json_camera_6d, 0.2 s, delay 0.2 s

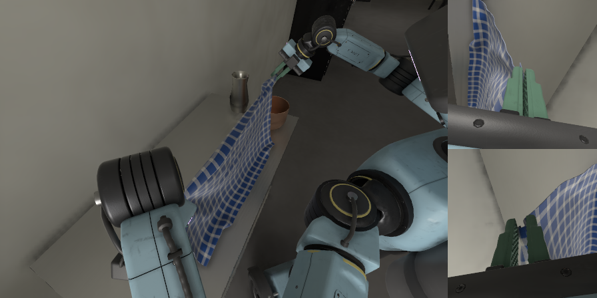R 204 -289 784, -51 36 78, 73 67 16, 12. L -118 123 395, -17 41 89, -86 -51 7, 2. Camera 743, -1 -68 -73
{"right": {"position": [0.204, -0.289, 0.784], "rotation": [0.464, -0.651, 0.601, 0.726, 0.668, 0.163], "gripper": 0.012}, "left": {"position": [-0.118, 0.123, 0.395], "rotation": [-0.485, 0.755, -0.441, -0.858, -0.509, 0.072], "gripper": 0.002}}

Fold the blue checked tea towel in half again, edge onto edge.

{"right": {"position": [0.202, -0.288, 0.787], "rotation": [0.464, -0.651, 0.601, 0.723, 0.670, 0.167], "gripper": 0.006}, "left": {"position": [-0.120, 0.125, 0.398], "rotation": [-0.486, 0.754, -0.441, -0.856, -0.513, 0.067], "gripper": 0.002}}
